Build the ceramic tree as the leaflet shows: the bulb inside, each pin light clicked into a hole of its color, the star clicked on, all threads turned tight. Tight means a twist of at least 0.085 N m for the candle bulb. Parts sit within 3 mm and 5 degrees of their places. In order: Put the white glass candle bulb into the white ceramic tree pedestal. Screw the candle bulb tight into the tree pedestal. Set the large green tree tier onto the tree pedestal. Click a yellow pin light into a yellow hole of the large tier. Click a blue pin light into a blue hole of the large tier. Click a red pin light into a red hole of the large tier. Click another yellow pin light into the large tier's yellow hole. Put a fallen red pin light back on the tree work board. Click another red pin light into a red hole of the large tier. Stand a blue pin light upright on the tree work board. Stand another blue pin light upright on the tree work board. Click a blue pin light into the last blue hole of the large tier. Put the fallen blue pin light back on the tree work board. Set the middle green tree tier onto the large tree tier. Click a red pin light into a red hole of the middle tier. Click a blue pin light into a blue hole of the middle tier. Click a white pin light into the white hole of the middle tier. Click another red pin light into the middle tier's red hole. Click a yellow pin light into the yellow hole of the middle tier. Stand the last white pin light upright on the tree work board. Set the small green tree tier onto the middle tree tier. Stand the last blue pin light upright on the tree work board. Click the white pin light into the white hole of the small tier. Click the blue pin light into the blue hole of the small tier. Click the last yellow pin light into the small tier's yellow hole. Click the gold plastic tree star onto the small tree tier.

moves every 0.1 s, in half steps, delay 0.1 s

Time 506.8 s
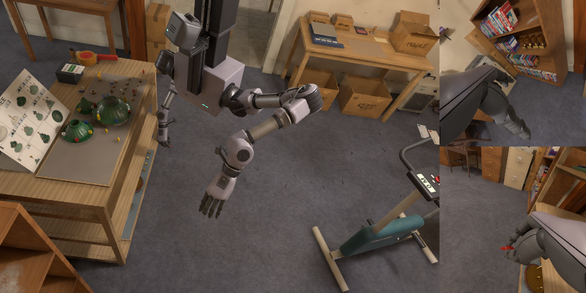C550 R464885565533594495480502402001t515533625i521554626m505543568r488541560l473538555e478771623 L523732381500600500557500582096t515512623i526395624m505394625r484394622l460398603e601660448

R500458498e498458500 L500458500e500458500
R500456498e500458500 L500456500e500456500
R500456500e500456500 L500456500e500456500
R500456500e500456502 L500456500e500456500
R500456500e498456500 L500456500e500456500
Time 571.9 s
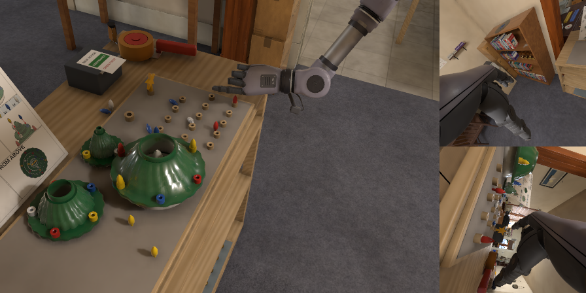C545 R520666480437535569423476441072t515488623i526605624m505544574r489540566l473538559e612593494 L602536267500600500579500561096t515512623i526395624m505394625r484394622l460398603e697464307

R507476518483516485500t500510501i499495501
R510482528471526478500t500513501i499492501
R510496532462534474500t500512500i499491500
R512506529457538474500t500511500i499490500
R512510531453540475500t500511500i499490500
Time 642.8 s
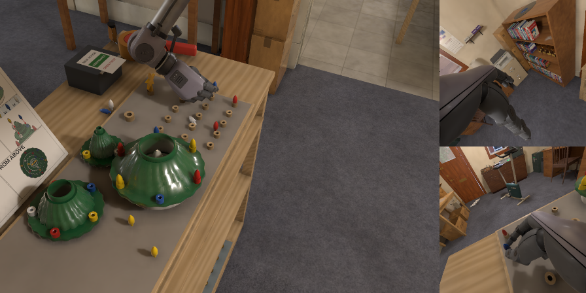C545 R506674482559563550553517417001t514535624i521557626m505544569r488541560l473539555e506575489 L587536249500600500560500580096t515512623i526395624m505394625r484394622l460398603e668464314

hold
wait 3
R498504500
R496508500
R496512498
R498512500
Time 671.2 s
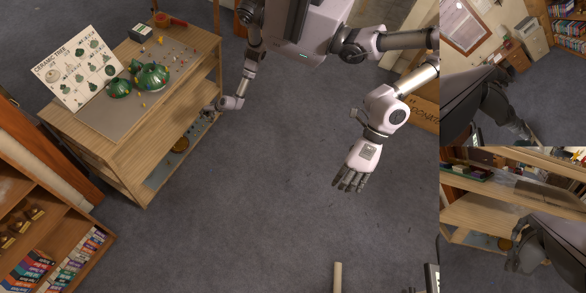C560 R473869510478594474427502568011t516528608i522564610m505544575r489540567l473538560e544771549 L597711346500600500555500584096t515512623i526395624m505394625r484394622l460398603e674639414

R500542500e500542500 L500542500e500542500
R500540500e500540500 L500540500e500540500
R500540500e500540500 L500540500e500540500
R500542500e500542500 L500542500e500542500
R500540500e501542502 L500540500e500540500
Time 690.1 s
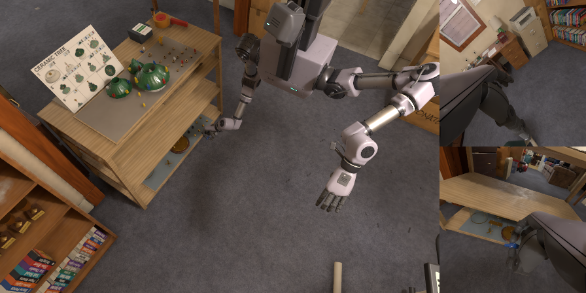C560 R472917508479594473425502566002t515532608i522556609m505544568r488541561l473539554e543820548 L596754346500600500555500584096t515512623i526395624m505394625r484394622l460398603e673683416

R500460500e500458500 L500462500e501460498
R500460500e500458500 L500460500e500460500
R500458500e500456500 L500458500e502458499
R500456500e501456502 L500456500e500456500
R500458500e500458500 L500458500e500458500
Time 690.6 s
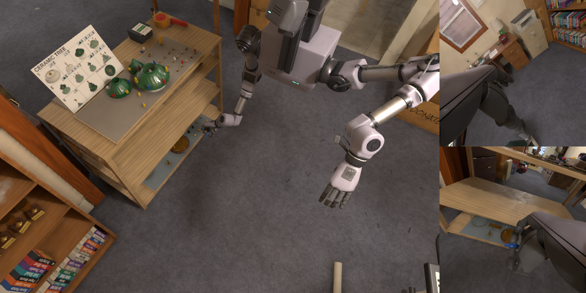C560 R472907509479594473425502566002t515532608i522556609m505544568r488541561l473539554e543809548 L596743346500600500555500584096t515512623i526395624m505394625r484394622l460398603e673673416

R500460500e500458500 L500458500e500460500
R500456500e501456502 L500456500e500456500
R500456500e501456502 L500456500e500456500
R500458500e500456500 L500458500e500458500
R500460500e498458501 L500460500e502460499
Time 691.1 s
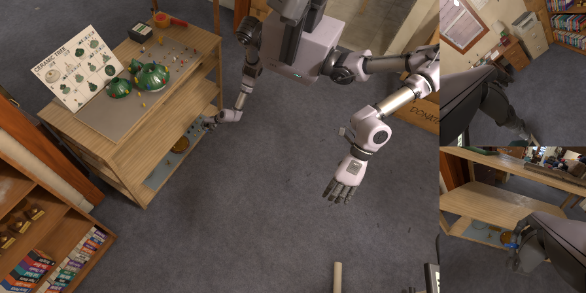C560 R472895509479594473425502566002t515532608i522556609m505544568r488541561l473539554e543797548 L596732346500600500555500584096t515512623i526395624m505394625r484394622l460398603e673661416

R500456500e501456502 L500456500e500456500
R500454500e501456502 L500454500e500454500
R500458500e500456500 L500458500e500458500
R500458500e500458500 L500458500e502458499
R500458500e500456500 L500458500e502458499
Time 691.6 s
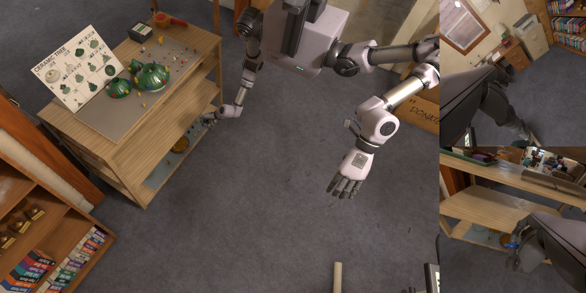C560 R472884508479594473425502566002t515532608i522556609m505544568r488541561l473539554e543786548 L596721346500600500555500584096t515512623i526395624m505394625r484394622l460398603e673650416

R500456500e501456502 L500456500e500456500
R500456500e500456500 L500458500e500456500
R500456500e501456502 L500456500e500456500
R500458500e500458500 L500458500e500458500
R500458500e501458502 L500456500e500456500
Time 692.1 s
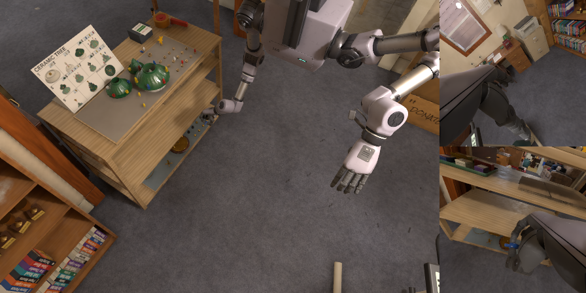C560 R472872508479594473425502566002t515532608i522556609m505544568r488541561l473539554e543773548 L596709346500600500555500584096t515512623i526395624m505394625r484394622l460398603e673637416

R500458500e501458502 L500456500e500456500
R500460500e498458501 L500458500e502460499
R500460500e498458501 L500462500e501462498
R500456500e501456502 L500458500e500456500
R500458500e500458500 L500458500e500458500
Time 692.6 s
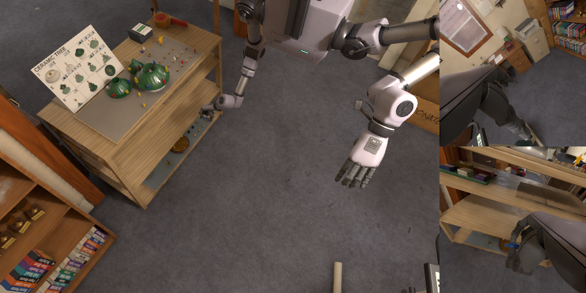C560 R472861508479594473425502566002t515532608i522556609m505544568r488541561l473539554e543762548 L596698346500600500555500584096t515512623i526395624m505394625r484394622l460398603e673626416

R500458500e500458500 L500458500e500458500
R499456498e501456502 L500456500e500456500
R500458500e501456502 L500456500e500456500
R500458500e500456500 L500456500e500456500
R500456500e500456500 L500458500e500456500
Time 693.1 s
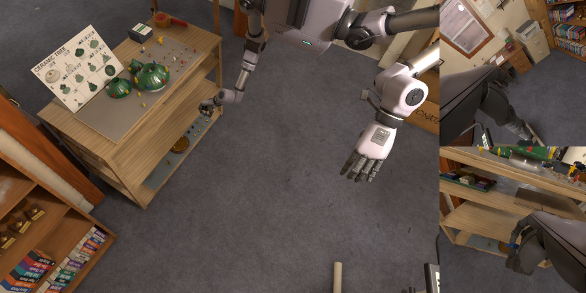C560 R472850508479594473425502566002t515532608i522556609m505544568r488541561l473539554e543751548 L596686346500600500555500584096t515512623i526395624m505394625r484394622l460398603e673615416

R500460500e498458501 L500460500e501460498
R500468500e497460497 L500468500e505468495
R500474500e494464493 L500474500e506472492
R500478500e495472497 L500480500e503478495
R500486500e498486501 L500488500e502488499
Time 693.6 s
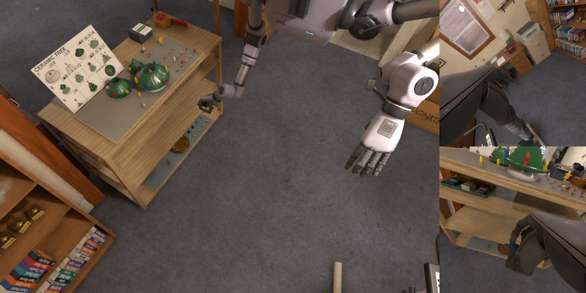C560 R472842509479594473425502566002t515532608i522556609m505544568r488541561l473539554e542741547 L596678346500600500555500584096t515512623i526395624m505394625r484394622l460398603e674606415

L500492500
hold
L500498500
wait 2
R500492500
R500484500
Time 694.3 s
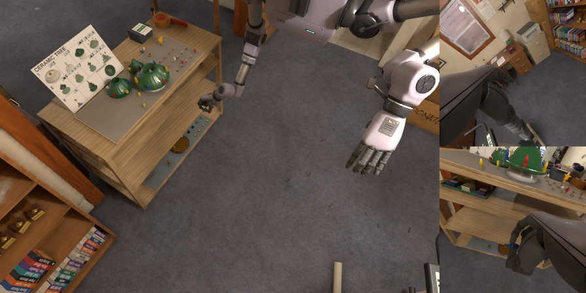C560 R472841508479594473425502566002t515532608i522556609m505544568r488541561l473539554e542740547 L596678346500600500555500584096t515512623i526395624m505394625r484394622l460398603e674606415

R500466500
R498446501
R497428505502498499500
R495420514505496497500
R491426536513490494500
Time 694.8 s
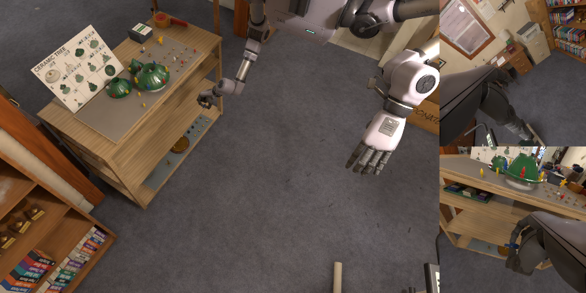C560 R472828509480594474424502565002t515532608i522556609m505544568r488541561l473539554e547737555 L596678346500600500555500584096t515512623i526395624m505394625r484394622l460398603e674606415

R484436558520486490500t502504498i500497499
R479454578526484489500i500496499m500500499r500500499
R476468583527484491500t502505498m500500498r500501498l500500499
R475482585527484491500t501504499
R475490585527486491500
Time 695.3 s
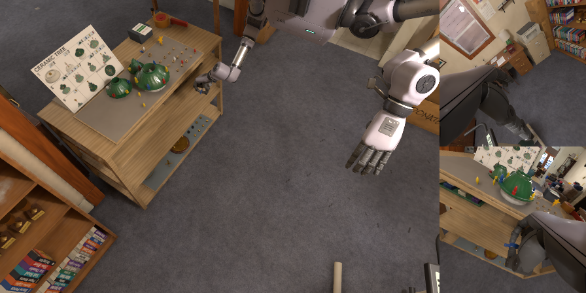C560 R468816525489599488417498556002t516533608i522556610m505544567r488541560l473539554e543731569 L596678346500600500555500584096t515512623i526395624m505394625r484394622l460398603e674606415

R473492586527486493500t501503499i500497498
R476494587528484495500i500496498
R476494587528484495500i500497498m500500501
R475494585528484495500r500499501l500500501
R475494583528484497500t500503499
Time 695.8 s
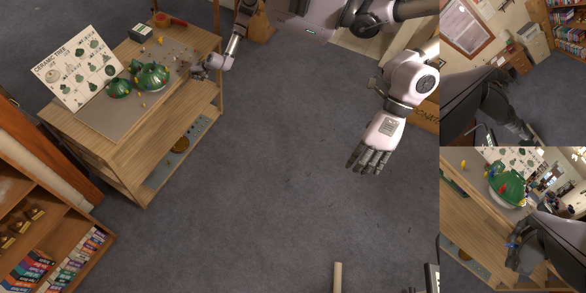C560 R462814548496599511410491543002t517533608i522556610m505544566r488542559l473539553e532722582 L596678346500600500555500584096t515512623i526395624m505394625r484394622l460398603e674606415

R476494583528484497500m500500501
R481496586528484497500
R481496586529484499500
R484496587529486501500
R482496588529484501500
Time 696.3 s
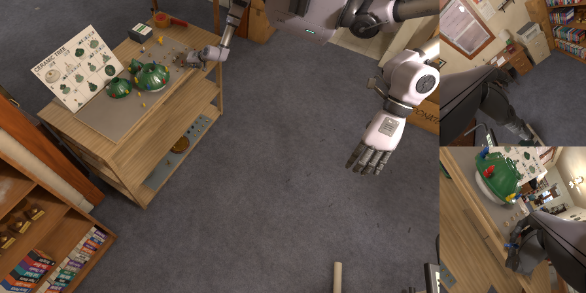C560 R456812571495594535405485526002t516533608i522556610m505544568r488541560l473539554e525714589 L596678346500600500555500584096t515512623i526395624m505394625r484394622l460398603e674606415

R481494586527484501500
R479494586527484501500
R479494586528484503500
R480496582526486503500
R484500571522488505500
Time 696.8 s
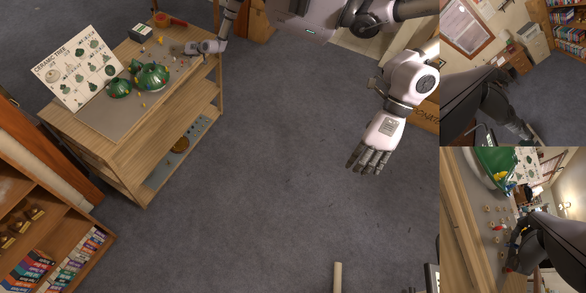C560 R450810597487580558402480506002t516533608i522556610m505544568r488541560l473539554e521710592 L596678346500600500555500584096t515512623i526395624m505394625r484394622l460398603e674606415

R489504559518490504500
R494508539511494501500
R497510521504496501500
hold
R501504502
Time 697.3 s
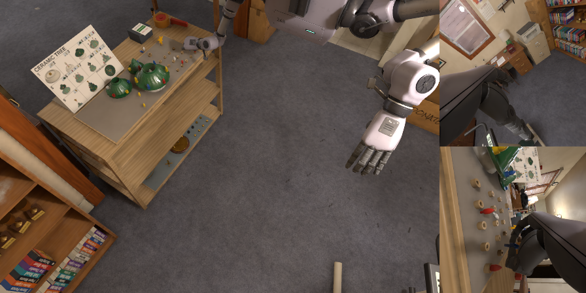C560 R447811608481573565403478498002t516533608i522556610m505544568r488541560l473539554e520711590 L596678346500600500555500584096t515512623i526395624m505394625r484394622l460398603e674606415

hold
hold
hold
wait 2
R499504498511500503500
R501510496522500506500
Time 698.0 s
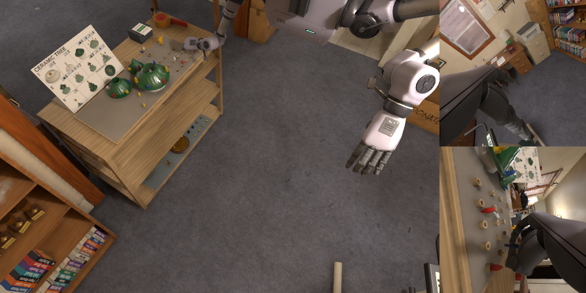C560 R447812609480571567403477497002t516533608i522556610m505544568r488541560l473539554e520713589 L596678346500600500555500584096t515512623i526395624m505394625r484394622l460398603e674606415

R502516491527500507500
R500516494527500507500
R498516494527500507500
R500518494525502508500
R501516496520502505500
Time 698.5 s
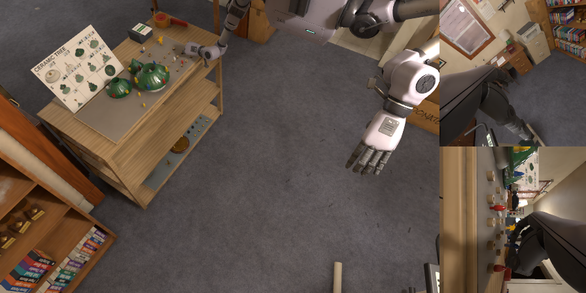C560 R447815607477552582405471491002t516533608i522556610m505544568r488541560l473539554e521726576 L596678346500600500555500584096t515512623i526395624m505394625r484394622l460398603e674606415

R501514496516500504500
R502512499
R501510498
hold
R500502500
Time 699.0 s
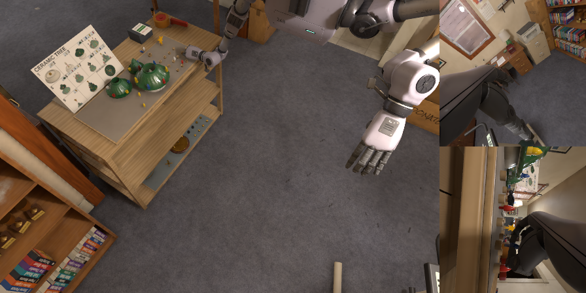C560 R447818607476546586405470489002t516533608i522556610m505544568r488541560l473539554e519730569 L596678346500600500555500584096t515512623i526395624m505394625r484394622l460398603e674606415

hold
hold
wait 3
R498502501504500501500
R498506501509500502500
R499508498
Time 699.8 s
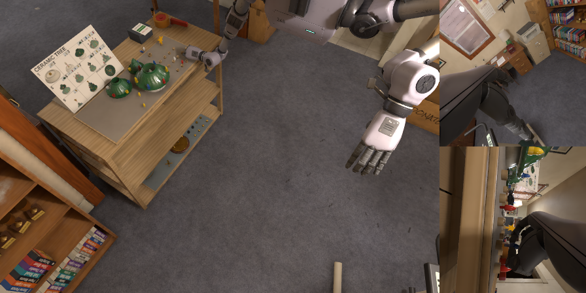C560 R447818607475544586405470488002t516533608i522556610m505544568r488541560l473539554e519731568 L596678346500600500555500584096t515512623i526395624m505394625r484394622l460398603e674606415

R501506498
R502506499
hold
R502506499
hold
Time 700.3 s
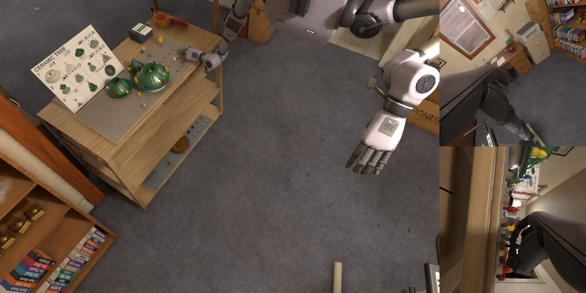C560 R447819607475542587405470488002t515533608i522555610m505544568r488541560l473539554e517733564 L596678346500600500555500584096t515512623i526395624m505394625r484394622l460398603e674606415

hold
Ri500496498
Rt502503499i500495498m500500499
R502496499t502504499m500500498r500501499l500500499
R501492502498500499500r500501498l500501498
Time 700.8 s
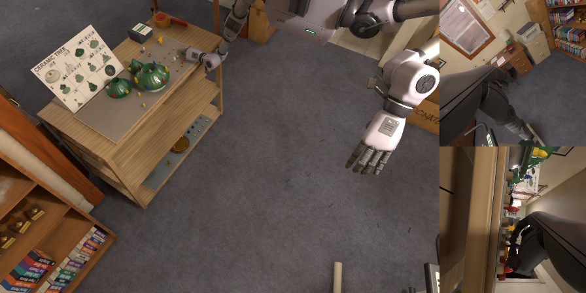C560 R447819607475543587405470488001t516533608i522555610m505544567r488541559l473539554e518733565 L596678346500600500555500584096t515512623i526395624m505394625r484394622l460398603e674606415

R501492504489498499500m500501498
R499494502483498498500t501503499i500497498
R501496502479498499500m500500501r500500501l500500501
R498498501477496498500r500499502
R499500502475496498500m500499502l500499502
